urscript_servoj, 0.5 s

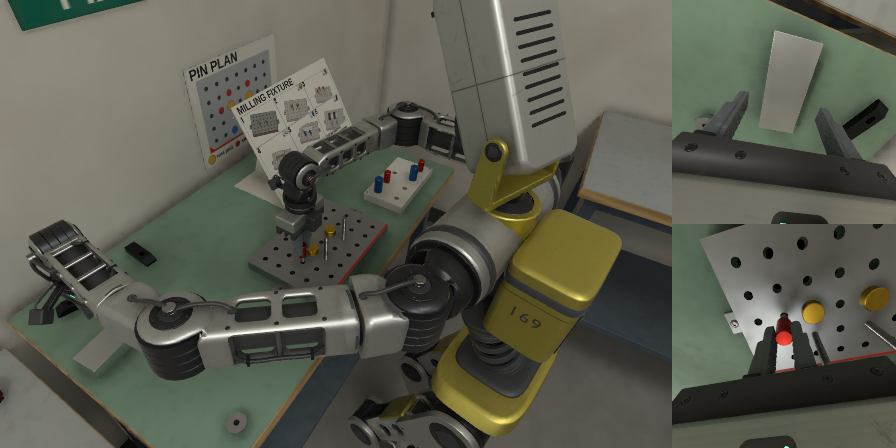R joints 90 -3 -92 81 -90 88 -106, 396 99 80, 0 0 -100, 17 -99 0, 19. L joints 91 55 -95 52 93 -87 -77, 524 490 76, 0 0 -100, 96 27 0, 83. Torso joints 405. Base. Camera -83 535 740, 48 -56 -67, -74 -67 2
servoj([1.5637, -0.0545, -1.5978, 1.4130, -1.5736, 1.5416, -1.8428]) # right
rq_move(212) # right
servoj([1.5806, 0.9578, -1.6511, 0.9032, 1.6227, -1.5154, -1.3517]) # left
rq_move(64) # left
set_torso([0.405])
set_base([0.000, 0.000, 0.0000])

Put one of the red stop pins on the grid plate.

servoj([1.5518, -0.0545, -1.6085, 1.4112, -1.5837, 1.5300, -1.8441]) # right
rq_move(255) # right
set_base([0.000, 0.000, -0.0003])
